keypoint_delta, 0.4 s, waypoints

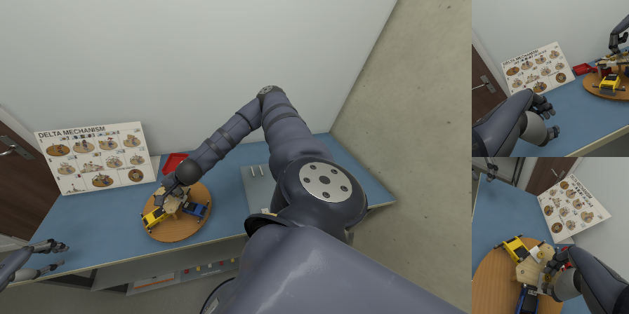R -225 537 320, 0 100 0, -85 0 52, 15, tips 15 31 125, 24 61 126, 6 61 126, -10 40 66, -21 39 59. L -545 564 120, 27 88 38, 19 34 -92, 20, tips 15 -30 124, 21 -64 126, 4 -64 125, -12 -65 122, -27 -67 110. Base. Head -55 46. Camera 665, 0 72 70, 100 0 0

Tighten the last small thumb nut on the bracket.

R500501501486501507513501491t502521493i498490497m499490496r500500497l500500497 L500500500499499504500502496t500500500i500500500m500500500r500499500l500499500 B500500500
